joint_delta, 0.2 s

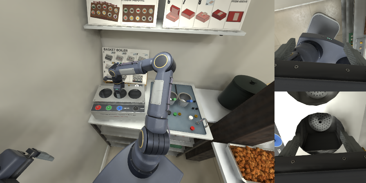R joints 45 37 46 93 -51 68 -23, 479 -342 167, 0 0 -100, 66 -76 0, 89. L joints -42 -12 -4 113 -16 91 60, 251 156 381, 0 0 -100, 34 -94 0, 110. Torso joints 593. Base. Head -47 48. Camera 26 -58 765, 45 -49 -75, -73 -68 0

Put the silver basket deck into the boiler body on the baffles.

R499502498502498497502509 B500500500
